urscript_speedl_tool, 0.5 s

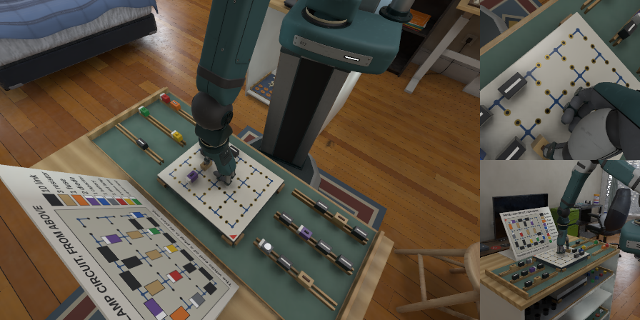R -53 533 346, -48 80 36, 64 60 -48, 19, tips 15 38 125, 22 71 100, 5 74 105. Base. Camera 599, 4 83 56, 100 -5 0

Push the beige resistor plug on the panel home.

speedl(in_tool([0.001, 0.004, 0.005, 0.00, 0.00, 0.00]), a=5)
rq_move(243)
set_thumb([0.002, 0.017, -0.009])
set_index([0.000, 0.000, 0.000])
set_middle([0.000, 0.000, 0.000])
set_base([0.000, 0.000, 0.000])
